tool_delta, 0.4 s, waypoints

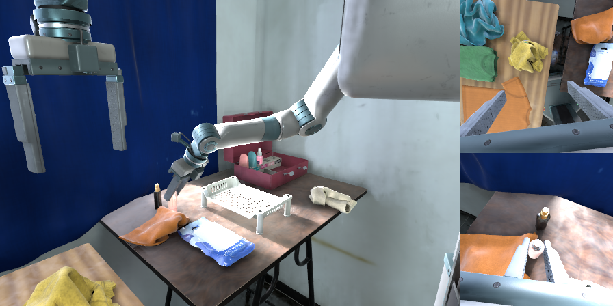R -195 388 859, -50 82 28, 50 0 87, 28. L -234 119 424, 0 100 0, 49 0 87, 128. Base. Camera 461, 0 27 96, 100 -1 0

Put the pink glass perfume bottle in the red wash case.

R506501490499501499495 L500500500500500500500 B500500500
